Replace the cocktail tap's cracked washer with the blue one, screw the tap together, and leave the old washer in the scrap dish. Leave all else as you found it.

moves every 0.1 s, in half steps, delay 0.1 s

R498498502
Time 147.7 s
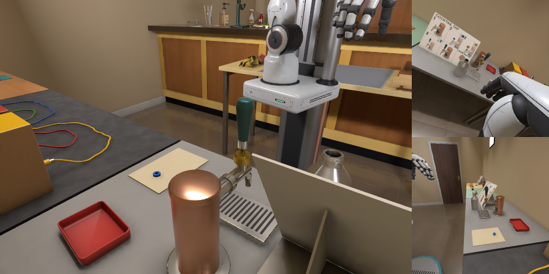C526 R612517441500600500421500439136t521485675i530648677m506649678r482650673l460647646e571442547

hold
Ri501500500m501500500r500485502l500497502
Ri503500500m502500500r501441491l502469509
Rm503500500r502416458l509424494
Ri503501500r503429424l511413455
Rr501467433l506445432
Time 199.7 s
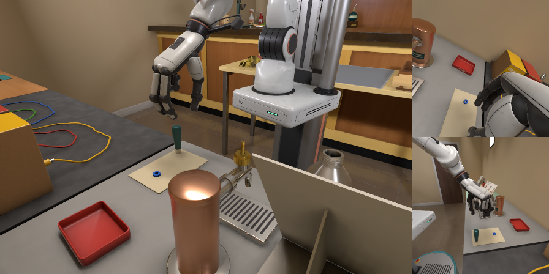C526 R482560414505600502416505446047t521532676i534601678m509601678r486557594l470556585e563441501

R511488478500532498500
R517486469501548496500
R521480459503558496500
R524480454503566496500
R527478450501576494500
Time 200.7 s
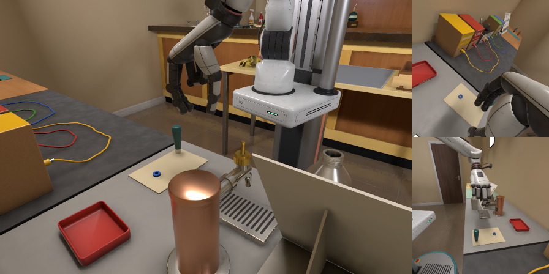C526 R494550390509599492420512558047t521532676i534601678m509601678r486557594l470556585e553448472

R539484441499592496500
R541484439499592496500
R542486437497590495500
R543488433497592495500
R543490429497592495500
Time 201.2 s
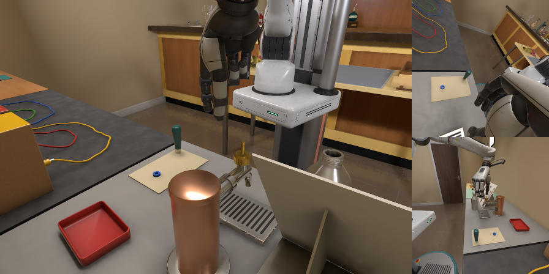C526 R504545373498599487496513599047t521532676i534601678m509601678r486557594l470556585e545465446

R541498431497588495500
R535516442496578497500
R529528449495570497500
R519544467493552496500
R507566485495536497500
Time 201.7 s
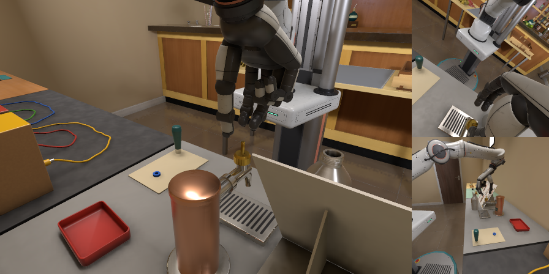C526 R514548356489599492568513572047t522532676i534601678m509601678r486557594l470556585e538485431

R501562496495518497500
R498544500
R498518502
R500504502
R500498502
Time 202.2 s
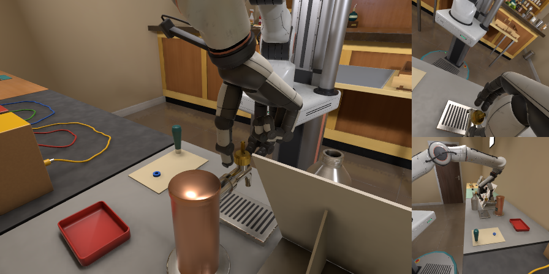C526 R515562354488599493580513559047t522532676i534601678m509601678r486557594l470556585e537486431

hold
Rt500501500i500498500m500499500
R502498502498500500500t500505500i500494500m500495500
hold
Rt500504500i500494500m500495500
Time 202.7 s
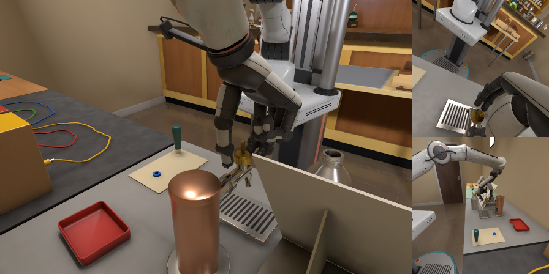C526 R515562354489599492579514559044t522533676i534599678m509599678r486557594l470556585e536485432

Rt500504500i500494500m500495500
Ri500494500m500495500
Rt500504500i500494500m500495500
Rt500504500i500494500m500495500
Rt499504500i500494500m500495500
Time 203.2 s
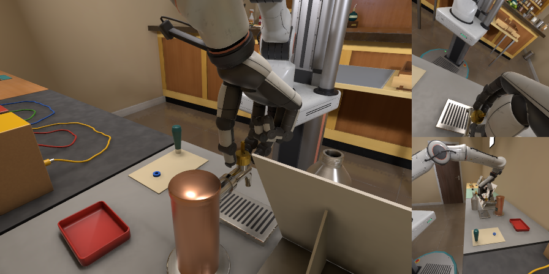C526 R515562354489599492579514559029t522540677i534589678m509591678r486557594l470556585e537485432

Rt499504500i500500499m500494500
Rt500509498i499494498m500496498r500500499l500500499
Rt502523493i498488496m500490495r500500496l500500496
Rt503531489i497483494m499486492l501500496
R499498504500476500500t502524492i498486496m500488495r500500496l501501496
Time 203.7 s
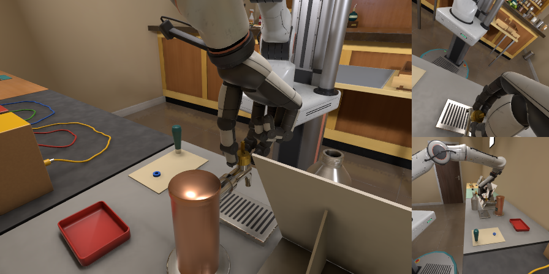C526 R515562354489599492579514559023t522543677i534587678m509588678r486557592l469556583e537485432

R497498504500442500500t502525492i497485495m500487495r500500496l501501496
R497496504500424500500t503529490i497483495m500486494r500501496
R497498504500414502500t503532489i497481494m499484493r500501496l501501497
R497498504500404502500t504536487i497480493m499482492r500501496l500501497
R495498503501396504500r500501496l500501497
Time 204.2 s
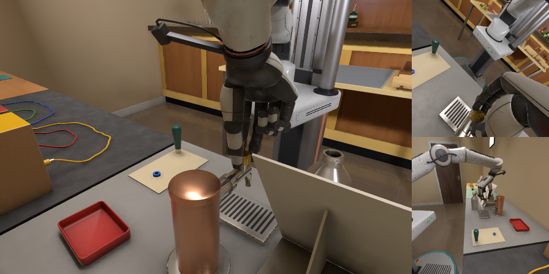C526 R515562354496599486538514591022t521544676i534586678m509587678r486558586l470557578e541487429

R495498503501390504500t504536486r500501496l500501497
R496496501500384502500t505536486l500501497
R496496501500384502500r499502498l500501498
R496496501499384504500
R498496500499388504500
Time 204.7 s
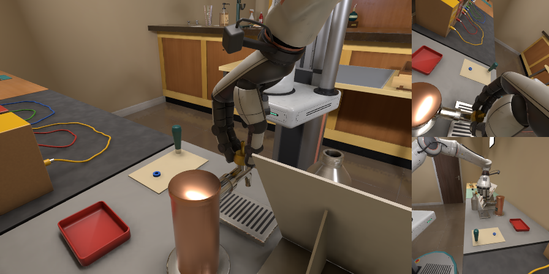C526 R514562354510599490439515578021t521543676i535585678m509586678r486559581l469559573e552471438

R498496500498390502500r500501499
R498496500498390502500
R500496500498394502500
R500496500496406499500
R500498502496410499500
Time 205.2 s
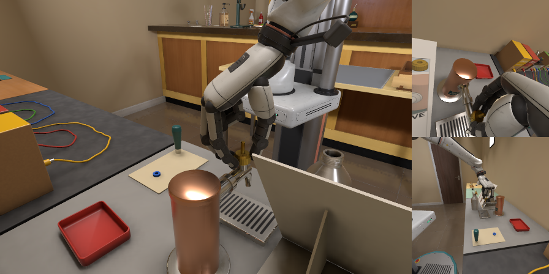C526 R514562354514599504402514484021t522543676i535585678m509586677r486561580l469559572e555455456

R500496502496422499500
R500496502496438499500
R500498502496448497500
R500498502498450498500
R502496502498450498500
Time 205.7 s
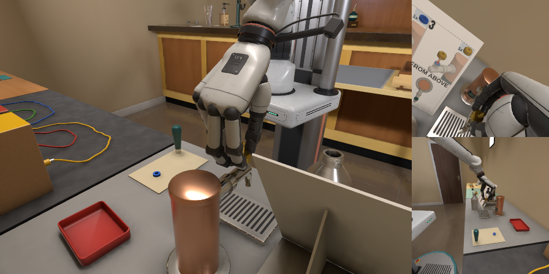C526 R515562354508599511436514424021t522543676i535585678m509586677r486561580l469559572e553451465

R502498502498450498500
R501498504498452498500
R501498504498454498500
R502498502501452496500
R501498504501450496500
